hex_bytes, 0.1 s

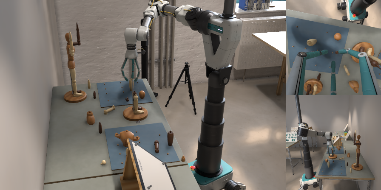R -76 908 1935, -1 100 -3, -15 -3 -99, 43, tips 0 -28 199, 24 14 199, -24 14 199. Base. Camera 1050, 0 47 88, 100 0 0

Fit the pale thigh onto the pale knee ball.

7C56FB84B80C8047FFC0D800800800800800800800800800800800800
